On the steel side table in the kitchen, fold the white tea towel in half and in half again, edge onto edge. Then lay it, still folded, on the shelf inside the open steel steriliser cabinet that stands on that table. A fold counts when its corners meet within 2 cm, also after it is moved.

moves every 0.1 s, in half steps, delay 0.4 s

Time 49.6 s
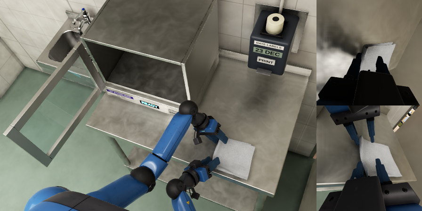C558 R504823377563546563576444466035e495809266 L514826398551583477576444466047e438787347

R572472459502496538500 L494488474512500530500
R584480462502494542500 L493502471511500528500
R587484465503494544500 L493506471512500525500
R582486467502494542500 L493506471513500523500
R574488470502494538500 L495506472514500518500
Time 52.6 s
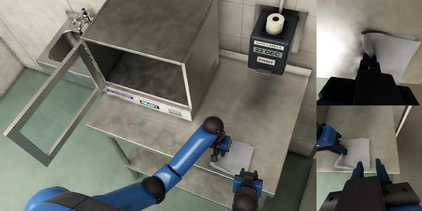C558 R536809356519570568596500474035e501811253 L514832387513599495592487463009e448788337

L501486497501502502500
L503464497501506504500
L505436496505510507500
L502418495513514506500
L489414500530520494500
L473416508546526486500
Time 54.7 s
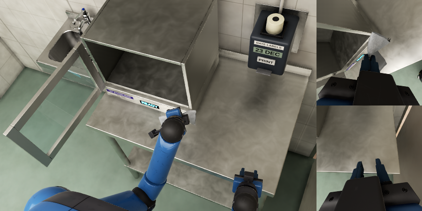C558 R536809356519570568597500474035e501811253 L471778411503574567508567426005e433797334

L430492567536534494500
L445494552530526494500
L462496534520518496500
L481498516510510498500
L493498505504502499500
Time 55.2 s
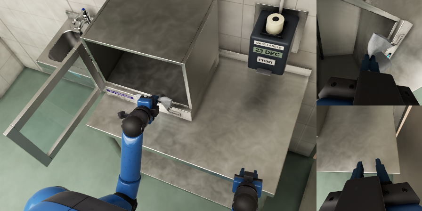C558 R536809356519570569597500474035e501811253 L449775431529549582486587453004e412804330

hold
hold
hold
hold
hold
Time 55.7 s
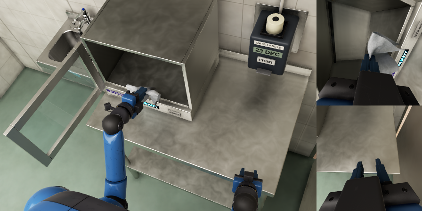C558 R536809356519570568596500474035e501811253 L441774437539538584484593466004e408805329

hold
hold
hold
hold
hold
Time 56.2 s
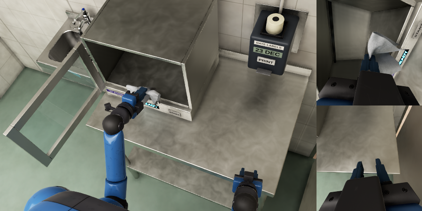C558 R536809356519570568596500474035e501811253 L441774437539538584484593466004e408805329

hold
hold
hold
hold
hold
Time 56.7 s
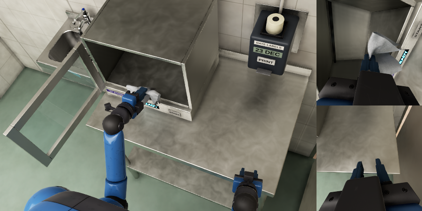C558 R536809356519570568596500474035e501811253 L441774437539538584484593466004e408805329

hold
hold
hold
hold
hold
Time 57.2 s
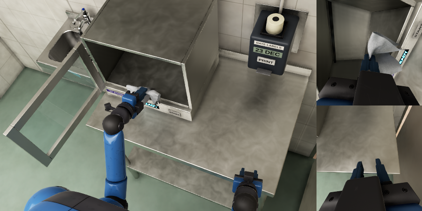C558 R536809356519570568596500474035e501811253 L441774437539538584484593466004e408805329

L509498516
L519498538502500499500
L530500564
L540500583503500501500
L544500594504500500500
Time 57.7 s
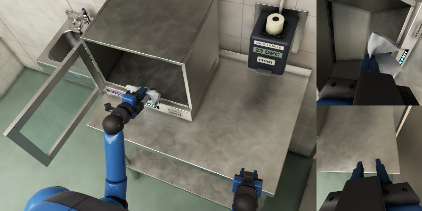C558 R536809356519570568596500474035e501811253 L442774438539538584484593466004e408804330

L546498600
L546498600
L548498599502500499500
L548498599504500499500
L545498598504500499500
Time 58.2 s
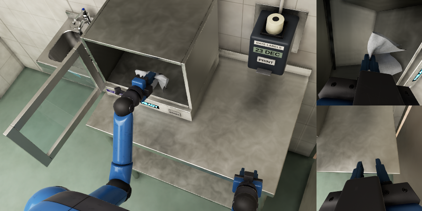C558 R536809356519570568596500474035e501811253 L453774461540536585485593468004e414796346

L545498596
L543498593502500499500
L535508572500500500500
L524520549496500501500
L502532506491500504500
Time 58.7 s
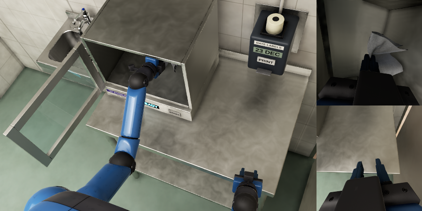C558 R536809356519570568596500474035e501811253 L466774489540534585485594469004e422777365

L481540462488500507500
L469548439486500508500
L469548437484500509500
L469548439484500509500
L472550440482500509500
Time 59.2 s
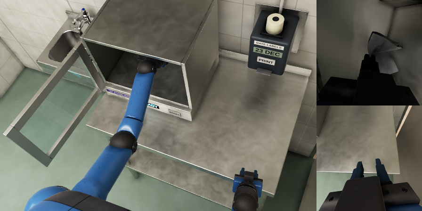C558 R536809356519571568596500474035e501811253 L469781496539540583483592464004e424768371

L472550440480500508500
L473544442481500507500
L474540446482500509500
L476538449480500510500
L480532454482500509500
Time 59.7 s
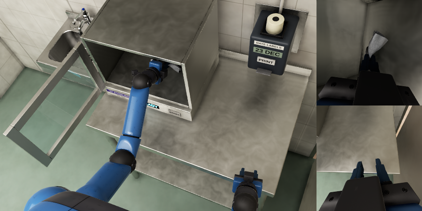C558 R536809356519571568596500474035e501811253 L461794479535556575477583449004e420783361

L483526464486500508500
L489516478
L495504493496500501500
L499500498
hold
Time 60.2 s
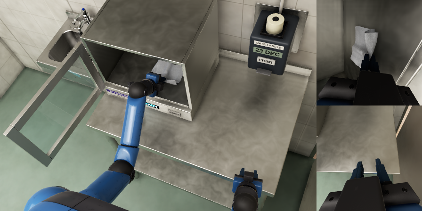C558 R536809356519570568596500474035e501811253 L455804466530569565471572437004e418789355

hold
L499498498500500500522
L499496496
L498496494
L498496494
L494494491
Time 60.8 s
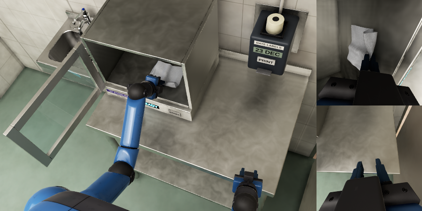C558 R536809356519570568596500474035e501811253 L455804465530570564470571436004e418789354

L493492488
L491486482
L488480475
L483470462502500499500
L476464451502500499520
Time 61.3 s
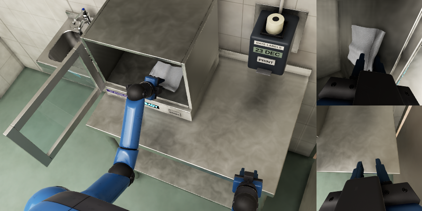C558 R536809356519570568596500474035e501811253 L454803463530570564470571436026e417790353

L468460446502502499500
L461458445502502499500
L453460441502500499500
L449460441504500499500
L447462442
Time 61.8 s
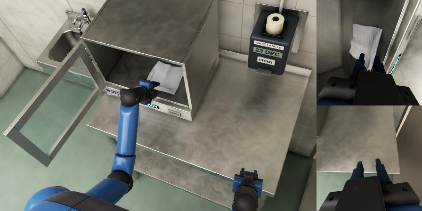C558 R536809356519570568596500474035e501811253 L448794452531569565470572437026e414795347

L450464445502500499500
L462472459
L476480473
L489492487499500498500
hold
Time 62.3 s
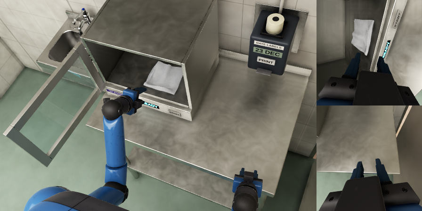C558 R536809356519570568597500474035e501811253 L434784436531567567471574439046e408800340

L498500501500500500500
hold
L501500502
L511506513498500501500
L521514526494500502500
L535524544490500506500
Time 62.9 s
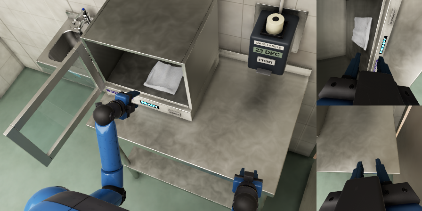C558 R536809356519570568596500474035e501811253 L431782432532567567472574439046e407801339

L545532560486500508500
L549536564485500506500
L549538564485500506500
L545538560484500509500
L540538553482500509500
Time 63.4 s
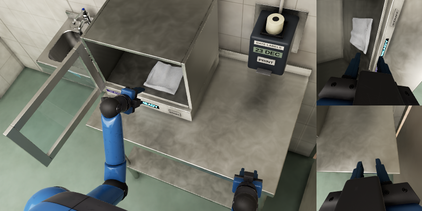C558 R536809356519570568596500474035e501811253 L438787442529573562469568434046e411796346

L531544541478500511500
L522546534475500512500
L514544525467500515500
L507538517462500517500
L503528507464500518500
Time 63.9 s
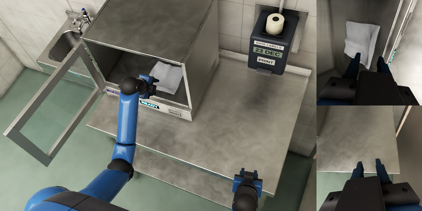C558 R536809356519570568596500474035e501811253 L449798457523585548464553423046e418784359

L501518504468500517500
L500512500475500512488
L499508498487500505500
L499506498496500501477
L499508498
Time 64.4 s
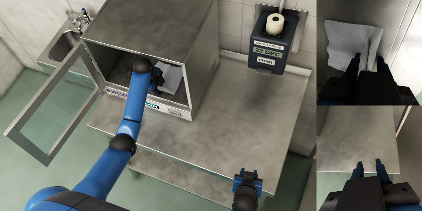C558 R536809356519570568596500474035e501811253 L452807461509598518458520411046e425762375

L500508500500500500467
hold
hold
hold
L500504500500500500494
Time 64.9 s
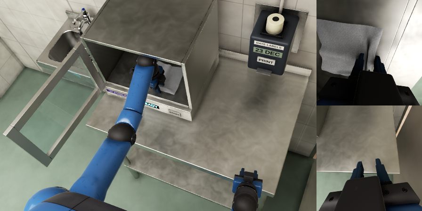C558 R536809356519570569597500474035e501811253 L451808461506599512458513410015e426756377

L499504498500500500494
hold
R501500502
hold
L497508499500500500490
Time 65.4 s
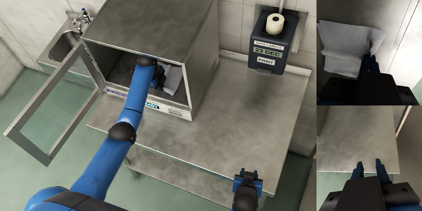C558 R536809356519570569596500474035e501811253 L452808461506599513458514411005e426756378

hold
hold
hold
hold
hold
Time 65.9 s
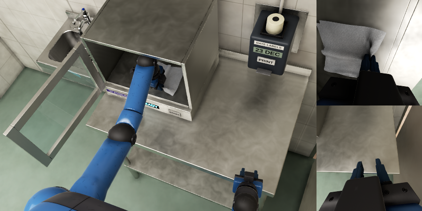C558 R536809356519570569596500474035e501811253 L452808461506599513458515411005e426757377

L497508499
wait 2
L497504499509498494500
L498498501522498489500
L498488501535500484500
L497476499541502479500
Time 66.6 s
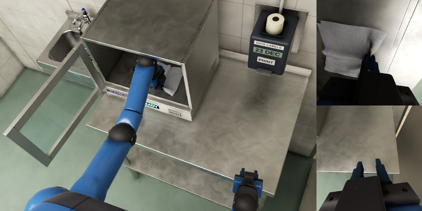C558 R536809356519570569596500474035e501811253 L452808461506599514458515411004e426757377

L499462496547500477500
L499446498549500476500
L500430500549500476500
L500418500549500476500
L499414498548500479500
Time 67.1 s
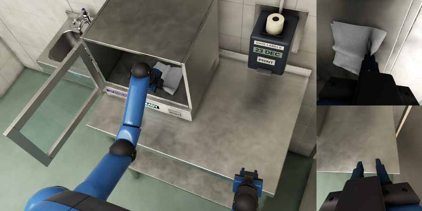C558 R536809356519571568597500474035e501811253 L452804462519590540462544419003e420779364

L499414498544500480500
L499426498534500482500
L499446498525500488500
L499472498515500494500
L500492500
